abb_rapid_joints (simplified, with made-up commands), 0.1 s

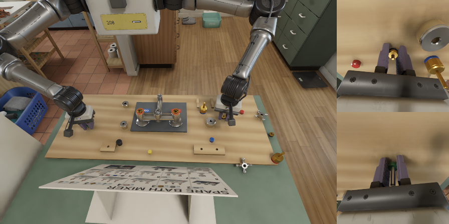R joints 79 36 -107 103 -105 70 -119, 483 -155 878, 0 -1 -100, 17 -99 1, 18. L joints 83 73 -113 103 81 -62 18, 431 454 880, 0 0 -100, -27 -96 0, 18. Torso joints 382. Base. Camera 889 252 1485, -62 -6 -78, -4 100 -5
T_ROB_R: MoveAbsJ [79.0,35.8,-106.5,102.5,-104.6,70.3,-119.1], v10, fine, tool0;
T_ROB_R: g_MoveTo 17.8;
T_ROB_L: MoveAbsJ [83.5,72.7,-113.5,103.1,80.6,-61.8,17.7], v10, fine, tool0;
T_ROB_L: g_MoveTo 18.0;
Set_torso [382.0];
Set_base [0.0,0.0,0.0];

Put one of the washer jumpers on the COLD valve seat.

T_ROB_R: MoveAbsJ [79.4,35.9,-106.3,103.0,-104.2,70.7,-118.9], v30, fine, tool0;
T_ROB_R: g_MoveTo 13.1;
T_ROB_L: MoveAbsJ [84.0,73.2,-113.1,103.6,80.8,-62.7,17.6], v30, fine, tool0;
T_ROB_L: g_MoveTo 13.4;
